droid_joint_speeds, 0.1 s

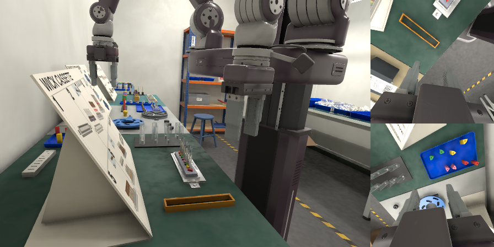R joints 28 28 20 109 0 24 -87, 372 -355 215, 0 1 -100, 85 -53 -1, 58. L joints 1 1 57 119 -1 3 -85, 267 191 172, 0 0 -100, -100 -8 0, 50. Torso joints 827. Base. Camera 607 459 284, -58 -78 -24, -81 58 6

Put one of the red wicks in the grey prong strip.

[0.01, 0.31, -0.02, -0.31, -0.05, 0.02, -0.65, 0.44, 0.00, 0.00, 0.00, 0.00, 0.00, 0.00, 0.00, 0.47, 0.000, 0.000, 0.000, 0.00]
